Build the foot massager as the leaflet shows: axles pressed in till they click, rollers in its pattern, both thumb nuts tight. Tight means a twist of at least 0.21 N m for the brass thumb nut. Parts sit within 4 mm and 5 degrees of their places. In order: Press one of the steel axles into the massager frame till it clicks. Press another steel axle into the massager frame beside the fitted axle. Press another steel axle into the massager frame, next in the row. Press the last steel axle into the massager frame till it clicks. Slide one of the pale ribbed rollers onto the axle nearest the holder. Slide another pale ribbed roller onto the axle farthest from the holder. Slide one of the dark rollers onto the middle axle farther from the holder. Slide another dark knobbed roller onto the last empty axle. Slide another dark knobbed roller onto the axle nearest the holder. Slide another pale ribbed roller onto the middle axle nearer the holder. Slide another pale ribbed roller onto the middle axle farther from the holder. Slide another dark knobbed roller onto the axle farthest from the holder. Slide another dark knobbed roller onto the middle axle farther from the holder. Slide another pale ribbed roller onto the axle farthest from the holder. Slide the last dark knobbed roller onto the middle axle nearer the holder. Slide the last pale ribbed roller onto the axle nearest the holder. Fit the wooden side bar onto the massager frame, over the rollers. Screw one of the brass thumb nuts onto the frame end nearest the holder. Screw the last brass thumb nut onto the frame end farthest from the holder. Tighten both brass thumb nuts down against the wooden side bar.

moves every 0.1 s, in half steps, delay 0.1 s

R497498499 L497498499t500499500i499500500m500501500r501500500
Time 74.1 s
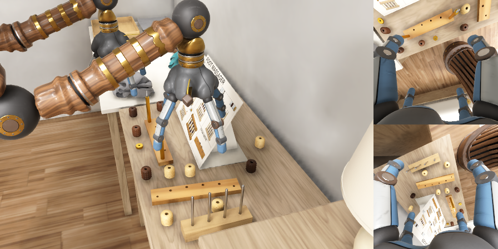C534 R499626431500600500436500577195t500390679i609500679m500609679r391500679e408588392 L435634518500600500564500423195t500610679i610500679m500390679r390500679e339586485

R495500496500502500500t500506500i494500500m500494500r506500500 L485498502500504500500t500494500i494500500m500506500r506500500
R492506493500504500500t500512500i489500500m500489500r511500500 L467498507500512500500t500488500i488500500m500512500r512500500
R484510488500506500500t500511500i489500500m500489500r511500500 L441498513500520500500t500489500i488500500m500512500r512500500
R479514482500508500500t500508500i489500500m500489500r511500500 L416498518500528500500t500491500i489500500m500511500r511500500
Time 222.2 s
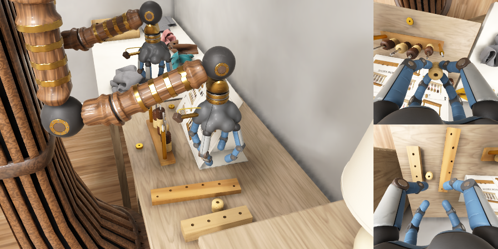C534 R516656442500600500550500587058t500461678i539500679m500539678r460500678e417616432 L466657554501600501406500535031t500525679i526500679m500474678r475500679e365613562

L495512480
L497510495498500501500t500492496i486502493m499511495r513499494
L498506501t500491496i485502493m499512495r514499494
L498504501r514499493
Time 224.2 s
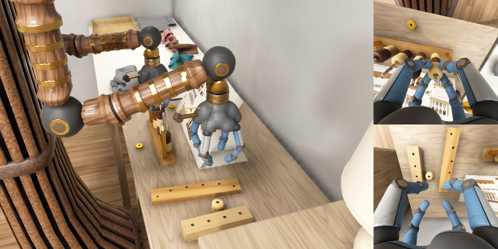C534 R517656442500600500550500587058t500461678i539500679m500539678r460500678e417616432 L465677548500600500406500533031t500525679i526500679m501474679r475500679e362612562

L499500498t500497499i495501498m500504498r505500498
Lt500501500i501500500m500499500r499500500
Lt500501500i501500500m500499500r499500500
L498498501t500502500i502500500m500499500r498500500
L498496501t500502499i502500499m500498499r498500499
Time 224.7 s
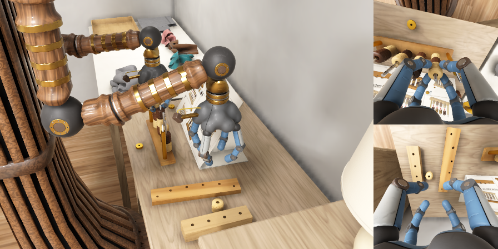C534 R517656442500600500550500587058t500461678i539500679m500539678r460500678e417616432 L465677548500600500406500533035t500527679i527499680m501472679r473500680e362612562

L497492499t500506499i506500499m500495499r494500499
L497478499t500510500i510500500m500489500r489500500
L498460501t500510500i510500500r489500500
L500442500r493500500e511502503
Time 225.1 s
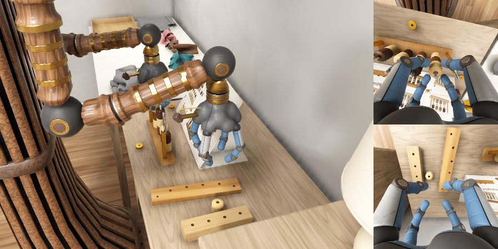C534 R517656442500600500550500587058t500461678i539500679m500539678r460500678e417616432 L465674548501600500406501533050t500535679i535499679m501465679r465500679e362612562

L500430504m499497500e515502503
L499436519500502500500
L501452538498504501500
L506472563497508502500
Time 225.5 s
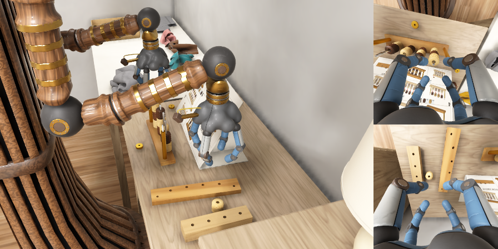C534 R517656442500600500550500587058t500461678i539500679m500539678r460500678e417616432 L465659553501600500406501535059t500539678i539499679m500461679r461500679e364612563

L510488586497514502500
L515502595494518501500
L520512597494518501500
L526520595496518500500
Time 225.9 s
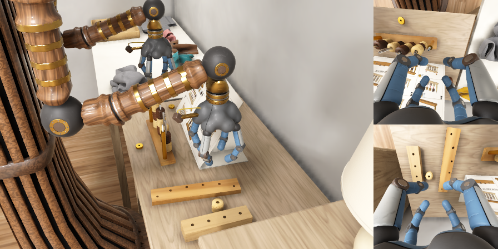C534 R516656442500600500550500587058t500461678i539500679m500539678r460500678e417616432 L468659570500600495410502544059t500539678i539499679m500460679r461500679e367613562

L531524592496518497500
L535528590496516497500
L539532586496516497500
L547536579497518499500
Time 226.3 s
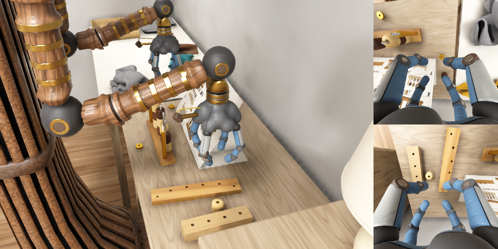C534 R517656442500600500550500587058t500461678i539500679m500539678r460500678e417616432 L476665591499599490417505556059t500539678i539499679m500460679r461500679e380615559

L553538573499518498500
L561542564498516497500
L567546554498516497500
L572552535498518497500
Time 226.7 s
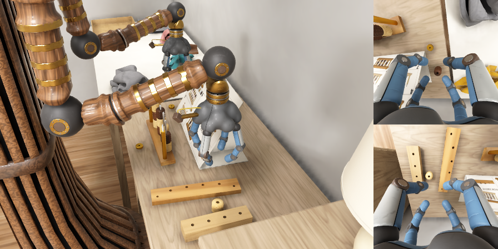C534 R517656442500600500550500587058t500461678i539500679m500539678r460500678e417616432 L488674606499599485426509566059t500539678i539499679m500460679r461500679e402615556

L572554514499516498500
L566552490501512497500
L554546474502508499500
L533538472503504498500
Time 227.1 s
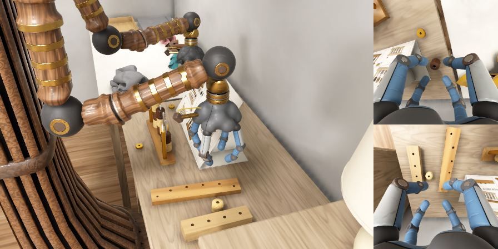C534 R517656442500600500550500587058t500461678i539500679m500539678r460500678e417616432 L503686608498598481434513574059t500539678i539499679m500460679r461500679e423611555

L516528480
L505516488e507498492
L500506496e508498493
hold
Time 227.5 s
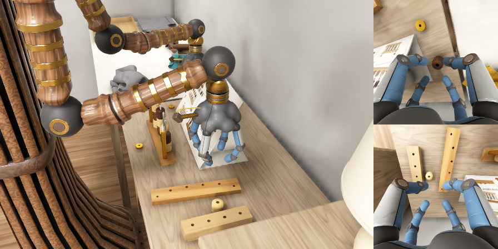C534 R516656442500600500550500587058t500461678i539500679m500539678r460500678e417616432 L507691604498598482435512575059t500539678i539499679m500460679r461500679e426610554

L498500501500500500500
hold
L499498498
hold
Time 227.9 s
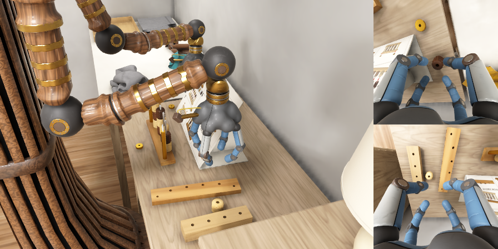C534 R517656442500600500550500587058t500461678i539500679m500539678r460500678e417616432 L507692604498598482435512575059t500539678i539499679m500460679r461500679e426610554

hold
L494508501t500498500i497501500m500503500r503500500
L492520502t500496500i495501500m500505500r505500500
L494530501r505500500
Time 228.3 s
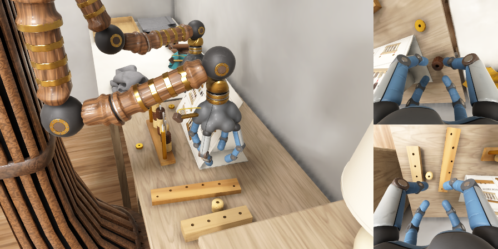C534 R517656442500600500550500587058t500461678i539500679m500539678r460500678e417616432 L507693604498598482435512575057t500538678i538500679m500462679r462500679e426610554

L497532499t500496501i495500500m500505500r505500500
L497528499t500496501i495500500m500505500r505500500
L497522499t500496500i495500500m500505500r505500500
L499512498t500494500i495500500m500505500r505500500
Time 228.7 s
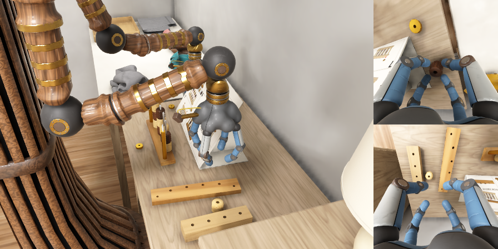C534 R517656442500600500550500587058t500461678i539500679m500539678r460500678e417616432 L506700604498598482435512575046t500533679i532500679m500468679r468500679e427609554

L499504498t500494500i495500500m500505500r505500500
Lt500495500i495500500m500505500r505500500
L498500501t500494500i494500500m500505500r506500500
Lt500499499i498500499m500501499r502500499
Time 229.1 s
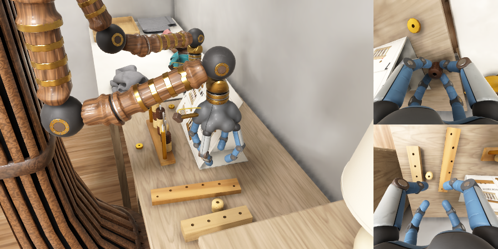C534 R516656442500600500550500587058t500461678i539500679m500539678r460500678e417616432 L506701604498598482435512575035t500527679i528500680m500473679r473500680e427609554

Lt500495497i492500496m500508496r508500496
Lt500491495i485500492m500515492r514501492
L497496499t500487494i481499490m500518491r519501490
L497480499t500488494
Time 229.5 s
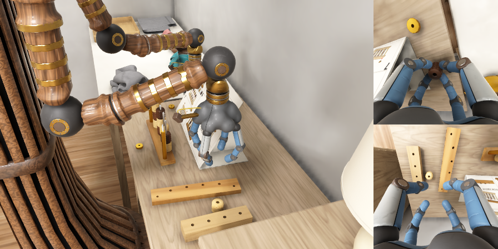C534 R517656442500600500550500587058t500461678i539500679m500539678r460500678e417616432 L506702604498598482435512575032t500525679i526501679m499474678r474500679e427609555

L497458502i483499491
L486432508500498500500m501517492
L476416514500494500500m502517492r517501491
L459414514500492500500
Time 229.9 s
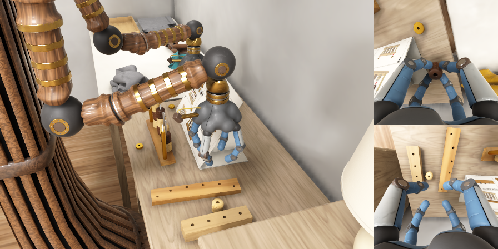C534 R517656442500600500550500587058t500461678i539500679m500539678r460500678e417616432 L505690606499599483434512574031t500525678i525500678m499474678r474500678e424610554

L446416505500492500500
L437426485498490501500
L434436461498490501500
L440448438497490502500
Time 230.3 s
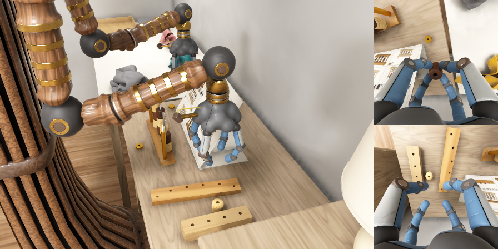C534 R516656442500600500550500587058t500461678i539500679m500539678r460500678e417616432 L492671603501599484428512568031t500525678i525501678m499474678r474499678e406614555

L447456422497490502500
L455466413497492502500
L463472406497492502500
L469476400497490502500
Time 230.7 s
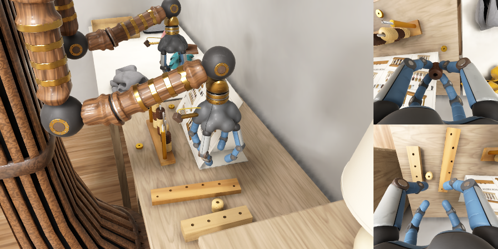C534 R516656442500600500550500587058t500461678i539500679m500539678r460500678e417616432 L483664587501599484424511564031t500525678i525501678m499474678r474499678e390615557

L473480398497490499500e441496522
L476484396497490499500e451494519
L479488397496490500500e465494511
L483490397497490502500
